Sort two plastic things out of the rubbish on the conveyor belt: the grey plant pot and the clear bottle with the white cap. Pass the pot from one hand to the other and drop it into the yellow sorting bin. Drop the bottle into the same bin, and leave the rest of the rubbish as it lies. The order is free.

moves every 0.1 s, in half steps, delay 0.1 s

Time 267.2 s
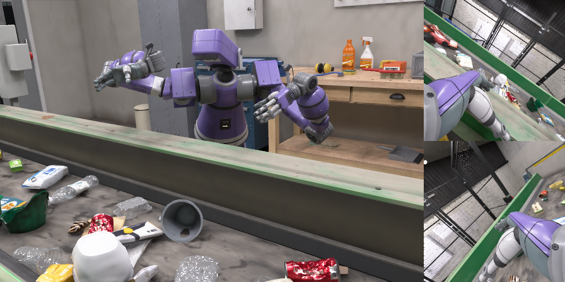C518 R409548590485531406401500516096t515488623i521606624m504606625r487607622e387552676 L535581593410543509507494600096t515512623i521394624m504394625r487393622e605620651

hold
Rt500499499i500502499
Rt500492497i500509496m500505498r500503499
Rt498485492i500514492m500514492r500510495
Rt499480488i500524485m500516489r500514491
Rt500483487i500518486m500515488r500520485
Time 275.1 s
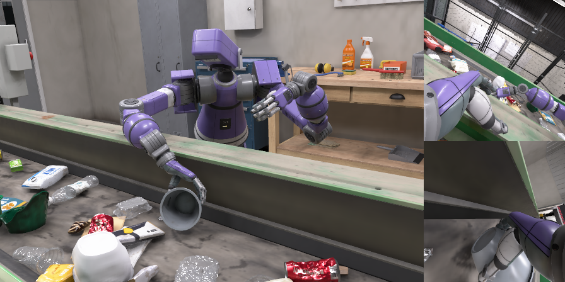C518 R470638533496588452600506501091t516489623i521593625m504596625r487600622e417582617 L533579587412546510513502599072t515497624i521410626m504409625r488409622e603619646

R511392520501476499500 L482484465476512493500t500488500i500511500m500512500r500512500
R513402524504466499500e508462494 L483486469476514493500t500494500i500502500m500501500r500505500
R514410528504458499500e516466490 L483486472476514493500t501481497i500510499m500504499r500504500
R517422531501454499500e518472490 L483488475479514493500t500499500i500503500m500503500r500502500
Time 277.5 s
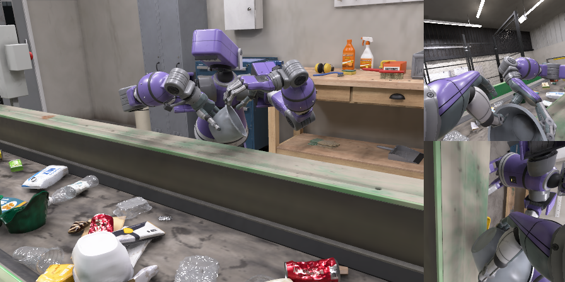C518 R502591575566569470516527595090t516490624i521593625m504597625r487600622e420568615 L513568565433574512568553550043t515482624i521424625m504423625r488423622e579596621

L492514500501498504500t501494500i500503500m500502500
L480526500501498504500t500498500i500502500r500502500
L470536501500498506500t500497500r500501500
L467538501t500491498i500505499m500503499e503528511
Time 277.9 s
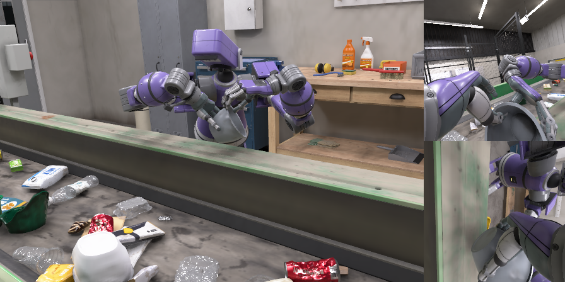C518 R502591575566569470516527595090t516490624i521593625m504596626r487600622e420568615 L510571565431572511566555551038t515479624i521426625m504425625r488426622e578599621

L472532503500500503500t500501500i500501500m500501500e508514508
L480524503t500498500i500504500m500505500r500505500
L486516503t500499501
L492506500i500504500m500505500r500505500
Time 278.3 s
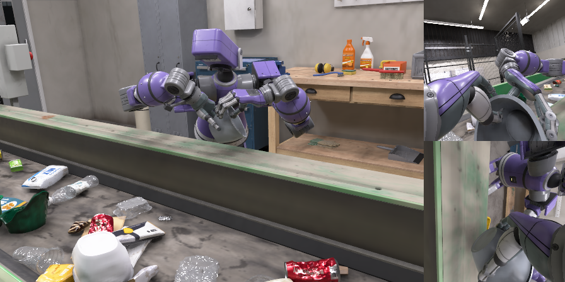C518 R502591575566569470516527595090t516490624i521593625m504596626r487600622e420568615 L505578565430570511565556552032t515476624i521430625m504429625r488429622e579603623

Lt500500501i500501500m500501500r500503500
Lt500497499i500502500m500501500r500502500
L501500501t500498500i500501500m500502500r500502500
Lt500495500i500503500m500505500r500505500
Li500504500r500505500
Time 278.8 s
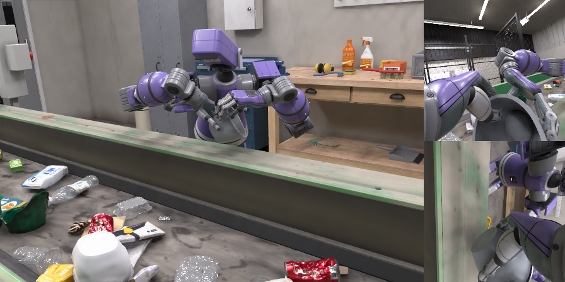C518 R502591575566569470516527595090t516490624i521593625m504596626r487600622e420568615 L504578565430570511565556552025t515473624i521433625m504432625r488433622e578604623

Lt500496500m500505500r500505500
Lt500496500i500504500m500505500r500505500
Lt500495500i500504500m500505500r500505500
Li500504500m500505500r500505500
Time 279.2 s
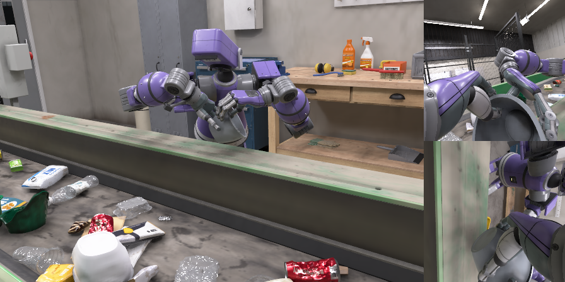C518 R502591575566569470516527595090t516490624i521593625m504596626r487600622e420568615 L504578565430570511565556552016t515468624i521437625m504438625r488439622e578604623

Rt498510503 Lt500495500i500504500m500505500r500505500
Lt500495500i500504500m500505500r500505500
Lt500495500i500504500m500505500r500505500
Lt499500500i500504500m500505500
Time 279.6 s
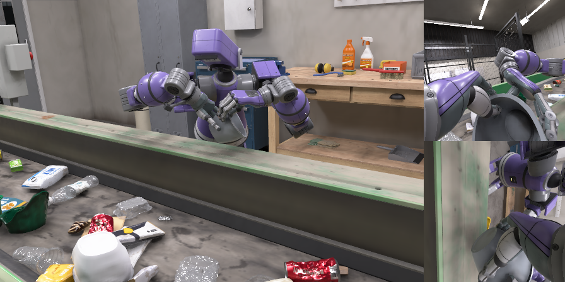C518 R502591575566569470516527595090t516490624i521593625m504596626r487600622e420568615 L504578565430570511565556552004t516463625i521442625m504445625r488446622e578604623

Lt500496498i500501499m500501499
Lt501489496i500503498m500502498
Lt502483494i500506498m500502498
Lt501483494i499507498m500504498
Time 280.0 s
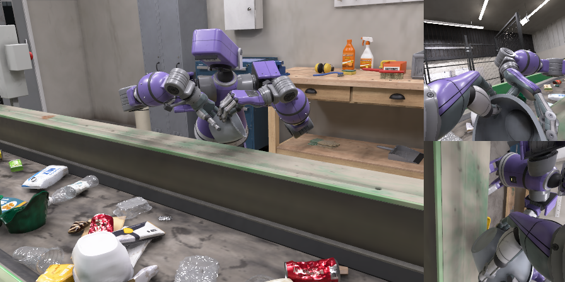C518 R502591575566569470516527595090t515490624i521593625m504596626r487600622e420568615 L504578565430570511565556552002t516462624i521443625m504446625r488448622e578604623

Lr500503499
Lt501485495i499508497m500505498r500504498
hold
Lr501503499
Rt500508502i500496500m500496500
Rt500503501i500498500m500498500
Rt500499500i500501500m500500501r500501500
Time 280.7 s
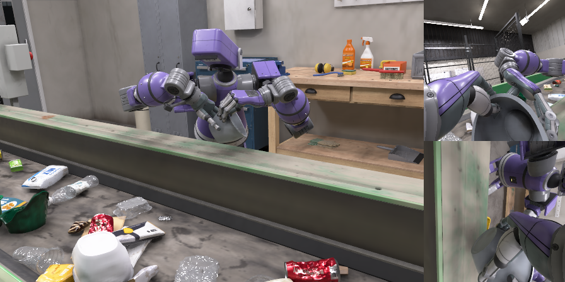C518 R502591575566569470516526595093t516488623i521594625m504597625r487600622e420568615 L504578565430570511565556551001t515461624i521443625m503445625r487448622e578604623

R500500500m500501500
Rt499499499i500501500m500502500r500502500
Rt499498498i500502500m500502500r500503500
Rt499494496i500507500m500507500r500506499
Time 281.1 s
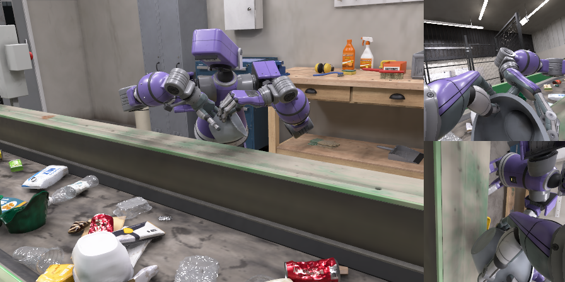C518 R502591575566569470516527595096t515486622i521596625m504600626r487602622e420568615 L504578565430571511565556551001t515461624i521443625m503445625r488449622e578604623

Rt500493496i500514498m500510498r500507498
Rt500496498r500506498
Rt501500500 Lr500500499
Rt500503502i500501499
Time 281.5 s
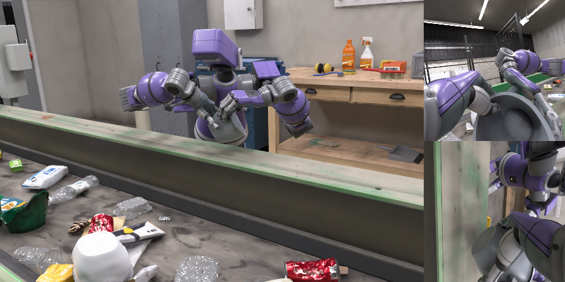C518 R502591575566569470516527595096t515481619i521609623m504610624r487610620e420568615 L504578565430570511565556552001t516461624i521443625m503446625r488450621e578604623

Rt500504503
R499498501t500498499i500504497m500504497r500505497
R489490506t499494496i500508495m500507495r500508495
R473478510m500507496
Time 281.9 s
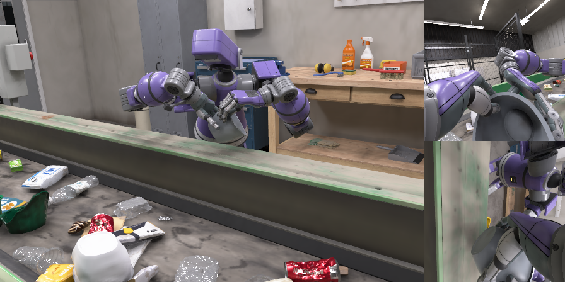C518 R502591575566569470516527595096t515482620i521611621m504612622r487612619e420568615 L504578565430570511565556552001t516461624i521443625m503446625r488449621e578604623

R439468515t500496498
R409466520 L501500501
R391480515506506500500t501499500 L513496507
R388502510513512504500 L531492517499500496500
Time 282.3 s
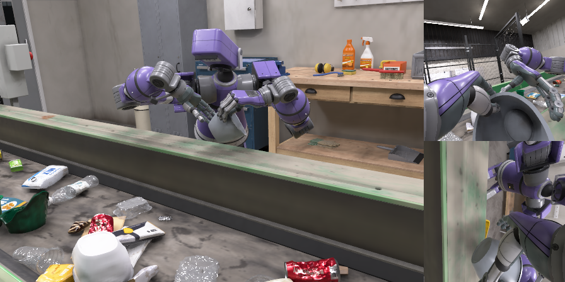C518 R487584579566569469517527595096t515477617i521617618m504617619r487618615e413567620 L505578566430570511565556552001t516461624i521443625m503446625r488449621e578604623

R390520505520520506500 L564490533494498492500
R394530504524526507500t500502501i500497502m500496502r501497502 L589492547490498487500
R401538506527530507500t500506503i500495503m500494503r501495503 L600504555487498482500
R405540507527530507500i500495503m500494503r500495503 L599518554484498479500
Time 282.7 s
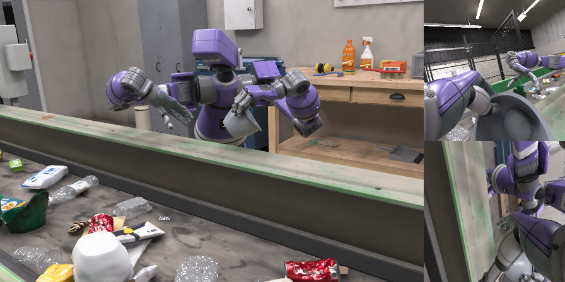C518 R464589580558576470531513594096t515477618i521616619m504616620r487616616e402570630 L520577573435576506568554550001t516460624i521443625m503446625r488449621e588605627

R405542507524532507500i500495503m500495503r500495503e466506542 L595536550483498477500
R405544510524534507500i500495503m500496503r500495503 L589552550483498475500
R404544511523536509500 L582566548483496475500
R408544513523534509500t500503502i500499501m501500500 L573576543483498475500
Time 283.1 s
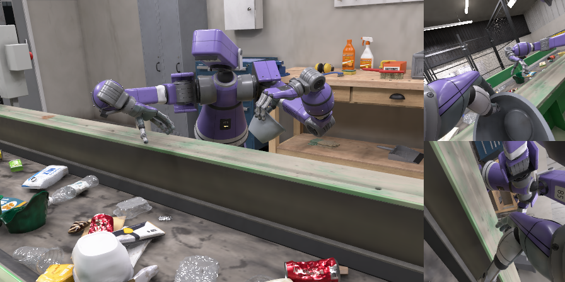C518 R443599582548583472553499585096t515483620i521609622m504609624r488610620e395572640 L540586583449586494575548545001t516460624i521443625m503446625r488449621e603609639

R408546515521536510500t500505502i500498501m500499500 L566588535484498476500
R408546518521538510500t500502501i500499501 L561594533486498480500
R409542520518540510500t500502500 L552598530487498482500
R409542522518540510500 L547602527487498482500t500486494i500509496m501505497
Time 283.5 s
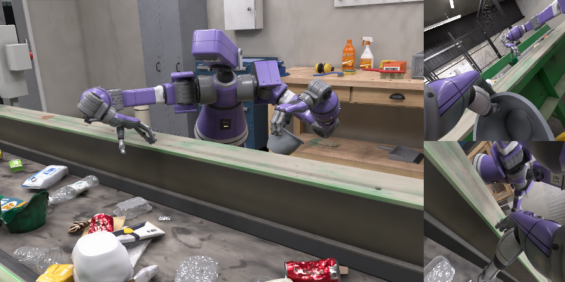C518 R423608586535590474574490566096t515486622i521608623m504608624r488609621e390575649 L554605590463591482581541542001t516460624i521443625m503446625r488449621e613616656

R412540523516538510500 L541602524490498484500
R411540524514540511500 L540608523492498486500
R412536528514540511500 L534608520493498487500
R412536531511542511500 L531610517494498489500
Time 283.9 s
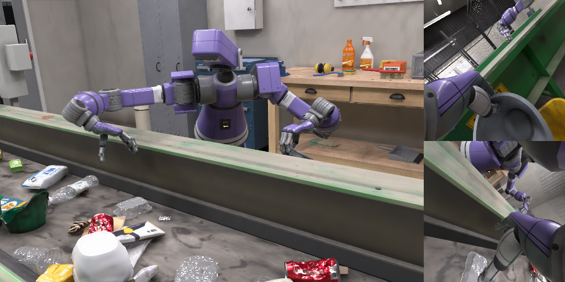C518 R401618592519596477592490537096t515487622i521606624m504608624r488609621e385577660 L564630595474593474585535540001t516461624i521443625m504446625r488450621e617624679

R412536531508542511500 L525600514494500492500
R412534534508544511500 L521588513496500493500
R414532535507544513500 L514564509497500494500
R414532538507544513500 L508540506t500489496i499506498m500503499
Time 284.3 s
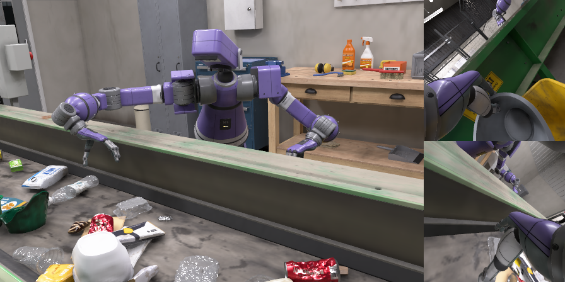C518 R384625598506598480599496510096t515487622i521606624m504608624r488609621e384576667 L568647598479593471586532539001t516461624i521443625m504446625r488450621e615628687

R415530539504544513500 L504518501t500496499i500502500m500501500
R417530541501544513500e494500548 Lt500501500i500499500m500499500r500499500
R421528539500544514500e497502551 Lt500501500i500499500m500499500r500498500
R426526537499544516500e499500549 Lt500502500i500498500m500498500r500497500
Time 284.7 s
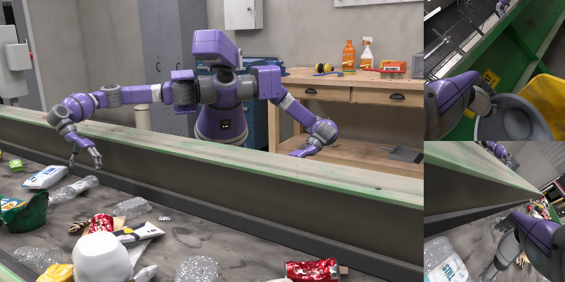C518 R366631607491598483597505477096t515487622i521606624m504608624r488609621e382576677 L569651598479593470586532539004t516463625i521442625m504445625r488449621e614629689

R439524532497542514500 Li500498500m500497500r500497500
R455522525497536511500 Lt500506500i500494500m500493500r500493500
R472516514497526508500 Lt499513499i500489500m500488500r500488500
R487510504497516506500 Lt499517499i500484500m500484500r500484501
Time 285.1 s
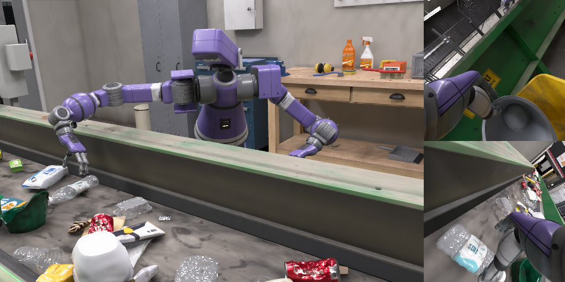C518 R353636613477596486586513450096t515487622i521606624m504608624r488609621e383575687 L569651598479593470587532539013t516467625i521438625m504440625r488443621e614629689

R496504501 Lt499514500i500487500m500486500
R500502500499502501500 Lt500508500i500494500r500488501
Lr500492500
R500500500
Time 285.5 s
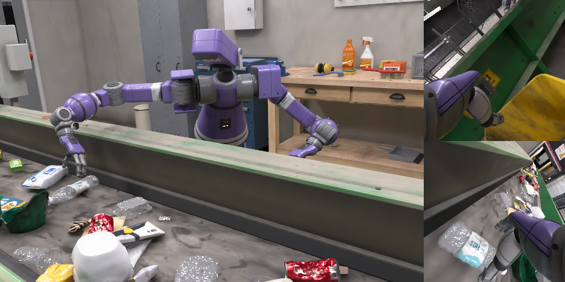C518 R352637613475596486583514445096t515487622i521606624m504608624r488609621e383575689 L569651598479593470587532539043t515482624i521424625m504424625r488427622e614629689

hold
hold
hold
hold
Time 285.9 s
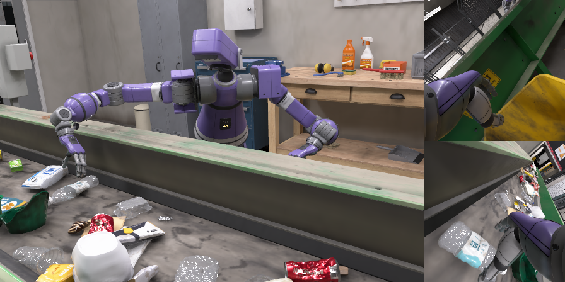C518 R352637613475596486583514446096t515487622i521606624m504608624r488609621e383575689 L569651598479593470587532539044t515483624i521424625m504424625r488423622e614629689

hold
R500512497500498500500t500502502i500499501m500497501r500497501
R500526494500496500500
R499542493501494499500t500501501m500501500
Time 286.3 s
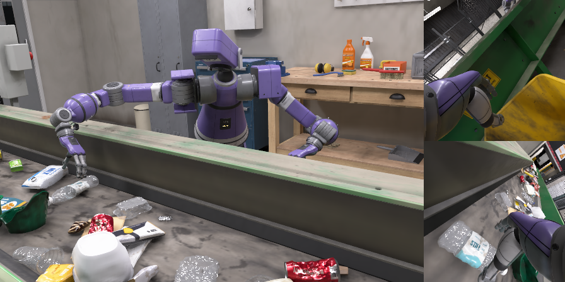C518 R352640613475596486584514447096t515488623i521604625m504606625r488606621e383575688 L569651598479593470587532539044t515483624i521424625m504424625r488423622e614629689

R493552493501494499500t500504501i500497501m500499500
R492558492500496500500t500501500i500501500
R489556491i500501500
R490546493
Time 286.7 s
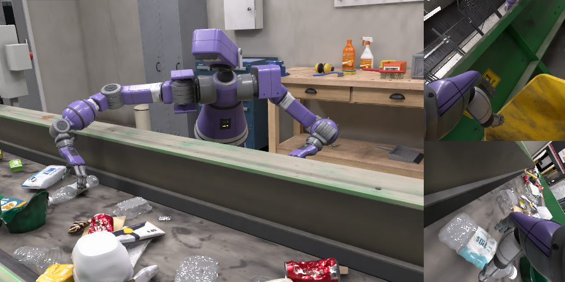C518 R351651611476596485585513449096t515490623i521605625m504605625r488606622e382577681 L569651598479593470587532539044t515483624i521424625m504424625r488423622e614629689

R492536494t500506501i500497501m500497500r500497500
R494524497i500495501m500494500r500495500
R496514499
R499506499i500496500m500496500r500496500
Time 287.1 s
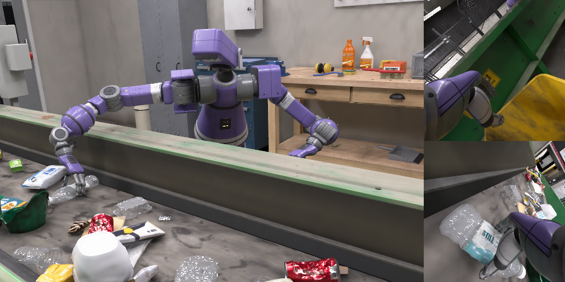C518 R349657610476596485585514449091t515495624i521600626m504601625r488602622e383578677 L569651598479593470587532539044t515483624i521424625m504424625r488423622e614629689

R500502500501498501500t500506501i500498500m500499500
Rt499500500m500499500
R500500500500500500500t500502500i500498500m500497500r500498500
Rt500503500i500496500m500495501r500495500
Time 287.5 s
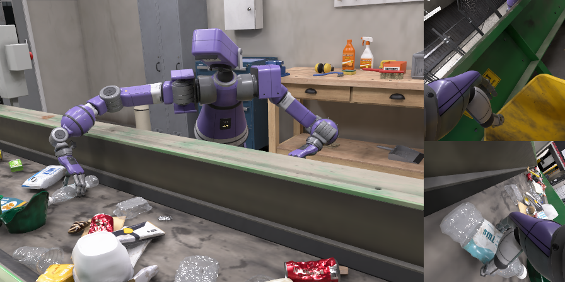C518 R349657610476596486585514450086t515498625i521598626m504599625r488599622e383578676 L569651598479593470587532539044t515483624i521424625m504424625r488423622e614629689

Rt500504500m500494500
Rt500504500i500496500m500495500r500495500
Rt500504500i500496500m500495500r500495500
Rt500501500m500495500r500495500
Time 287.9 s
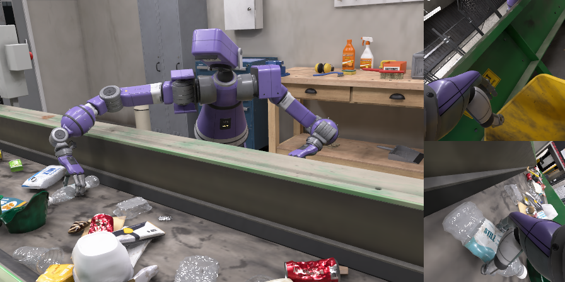C518 R349657610476596485585514450077t515501625i521593626m504592625r488593622e383578676 L569651598479593470587532539044t515483624i521424625m504424625r488423622e614629689

Rt500499500i500496500m499500500r499495500
Rt500504500i500499500m500499500
Rt500513501i500496501m500498500
Rt500521500i500493501m501495500r500498500
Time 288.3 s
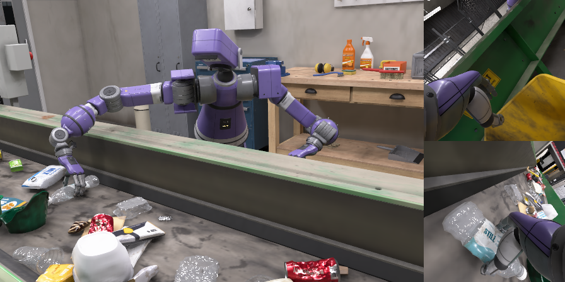C518 R349657610476596485585514450075t516501624i521590626m504591625r487589622e383578676 L569651598479593470587532539044t515483624i521424625m504424625r488423622e614629689

Rt500520500i500491501r501497500
Ri500490500m500494500
hold
Rr500496500
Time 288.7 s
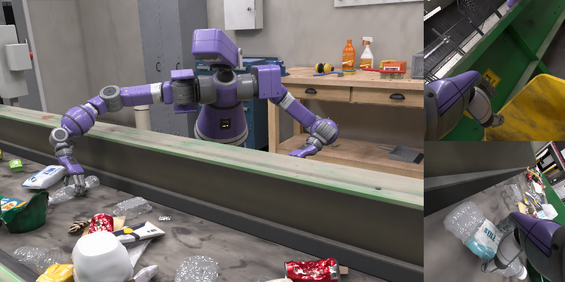C518 R349657610476596485585514450070t516504625i521589626m504590625r488589622e383578676 L569651598479593470587532539044t515483624i521424625m504424625r488423622e614629689

Ri500492500
hold
hold
R500488500 L506494500500498500500
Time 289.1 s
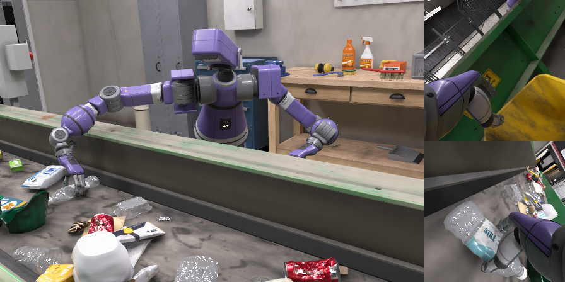C518 R349657610476596485585514450070t516504625i521588626m504589626r487588622e383578676 L569651598479593470587532539044t515483624i521424625m504424625r488423622e614629689

R501470499 L513488501
R507438496e497496528 L528474503500496500500
R514406489e500496534 L545458503500494500500
R525390480500498500500 L552448501500492500500
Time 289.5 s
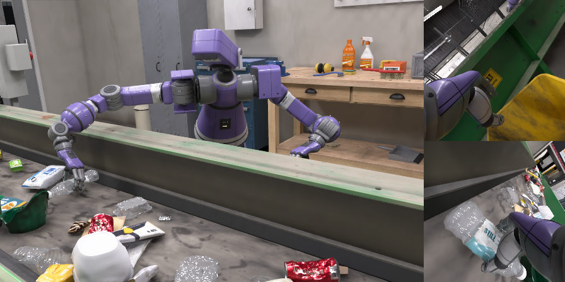C518 R351645609476596485585514450069t516504625i521588626m504589626r487588622e382578681 L575645598480593470585532542044t515483624i521424625m504424625r488423622e617626690

R538394473501496499500 L552448501500492500500
R555400465500494497500 L555448501500490500500
R567408462499490496500 L555448501500490500500
R579418461499488496500 L555448501500490500500
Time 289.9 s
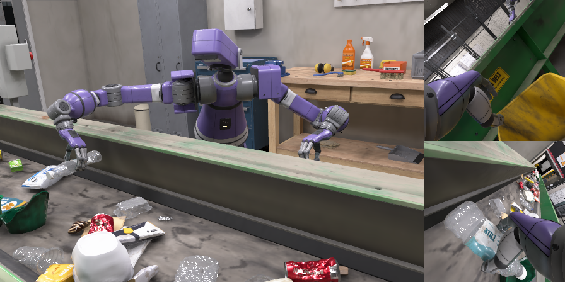C518 R359626603477596484587513453069t516504625i521588626m504589626r487588622e382576683 L585635599482593468583532547044t515483624i521424625m504424625r488423622e621621692

R586428459500486497500t499518499i500493500 L554450503500488500500
R596434458499486496500 L555448501500488500500
R600444462500486494500 L555448501500490500500
R605452466500486494500 L549450501500492500500
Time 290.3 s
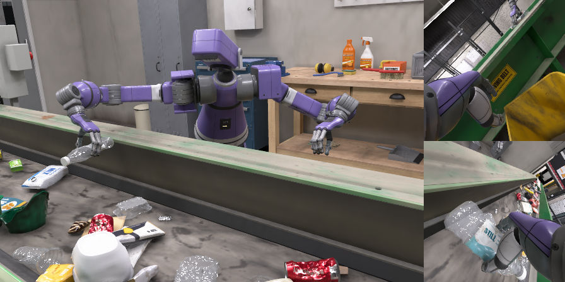C518 R378610595481596482592511461069t516505625i521588626m504589626r487588622e382574679 L597624599484593467579532553044t515483624i521424625m504424625r488423622e624615693

R610456466499484496500 L544456501500494500500
R610464472497484494500 L533470501
R613468475497484494500 L521480501500498500500
R617470479497484494500 L511488500
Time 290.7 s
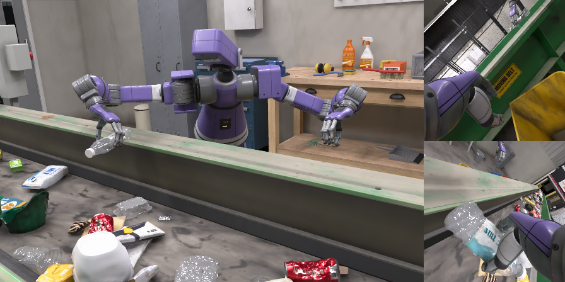C518 R405601587487597478596507474069t516505625i521588626m504589626r487588622e383574670 L606616599486593466576532556044t515483624i521424625m504424625r488423622e627610692

R615474482497486497500
R616478486497486497500
R619480489496484496500
R622484492497484494500e516492448 Le500500500
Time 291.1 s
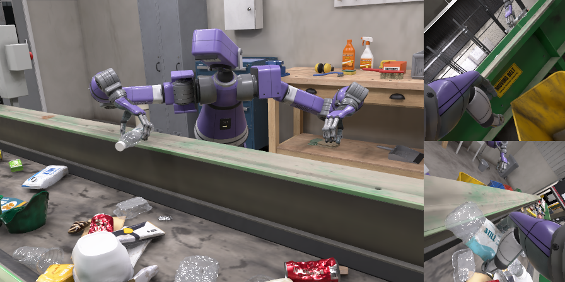C518 R427596584490597476598506483069t516505625i521588626m504589626r487588622e385574662 L606615599486593466576532556044t515483624i521424625m504424625r488423622e627609692

R619486495499486496500e520488446
R619486497497486497500
R619492500496484496500
R622494503496484496500 L501500499
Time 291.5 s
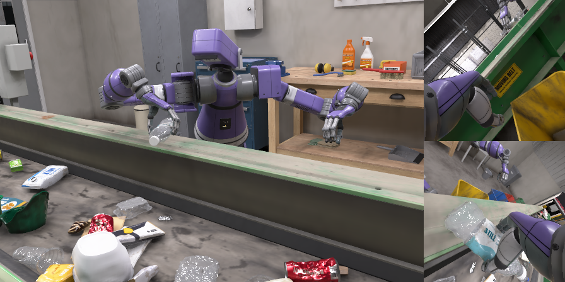C518 R453593583495596473600503493069t516505625i521588626m504589626r487588622e389572650 L606615599486593466576532556044t515483624i521424625m504424625r488423622e627609692

R619496506496486496500
R619498509494486497500e541486436
R622500511496486499500
R622502514496486499500
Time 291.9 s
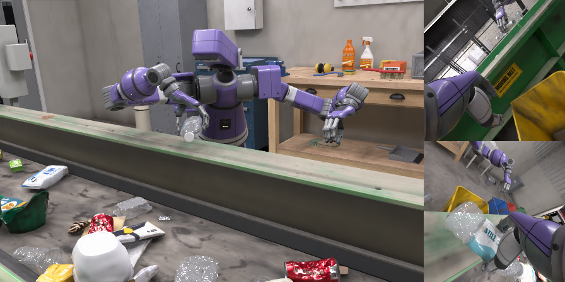C518 R482593584500595470600502505069t516505625i521588626m504589626r487588622e400570632 L606615599486593466576532556044t515483624i521424625m504424625r488423622e628609692

R622506514496486496500
R616510517496486496500
R619512520494486497500
R617514521494486497500e579488446
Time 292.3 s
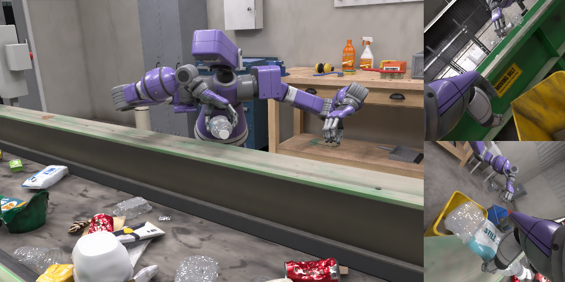C518 R505594587504594468599501514069t516505625i521588626m504589626r487588622e411569622 L606615599486593466576532556044t515483624i521424625m504424625r488423622e628609692

R615518524494486497500
R616524526494486497500t498517499m500495499r501496500
R613530526494486497500
R610536528494486497500
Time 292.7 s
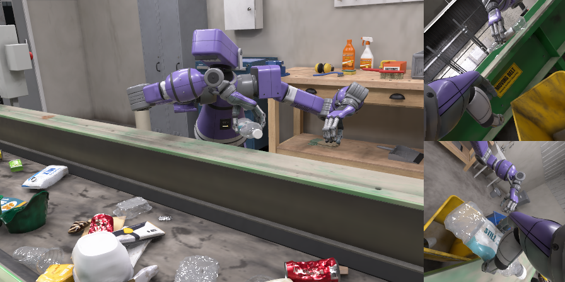C518 R533599593509593465597500525069t515505625i521588626m504589625r488588622e434567608 L606615599486593466576532556044t515483624i521424625m504424625r488423622e628609692

R606544530494486497500e592512473
R605554531494486497500e592518479
R598564530493486499500e588524486
R585576526493488499500
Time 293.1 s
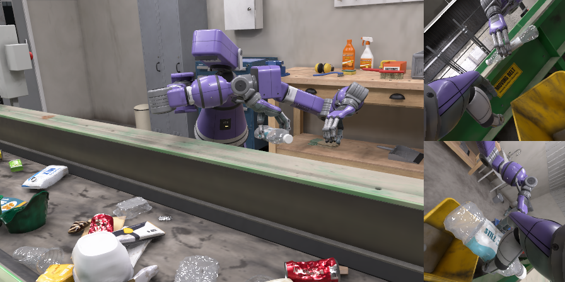C518 R553608599513592463594500534069t515505625i521588626m504589625r488588622e449570604 L606615599486593466576532556044t515483624i521424625m504424625r488423622e628609692

R572590524493488499500
R552594518494490497500
R534594511496492499500e531554503
R516574504496494499500t500518500e514540503
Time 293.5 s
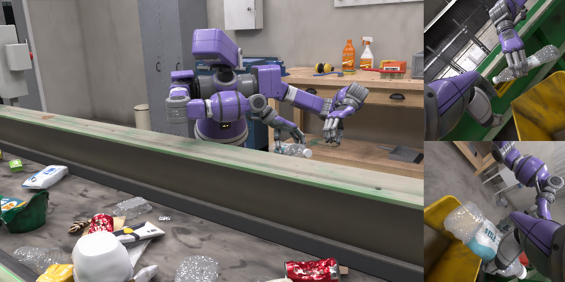C518 R567627604517590460591501542069t515505625i521588626m504589625r488588622e464579603 L606615599486593466576532556044t515483624i521424625m504424625r488423622e627609692

R504548501e503528503
R500526500500498500500e499516501
R499510499
hold
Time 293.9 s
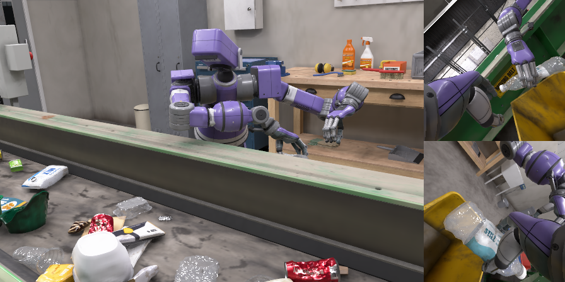C518 R569636604518590460590502544069t515505625i521588626m504589625r488588622e466585604 L606615599486593466576532556044t515483624i521424625m504424625r488423622e627609692

hold
Rt500516499m500496500r500497500
Rt500507500i500497500m500498500r500499500
Rt500499500i500501500m500501500r500501500
hold
Rt500499500i500502500m500502500r500502500
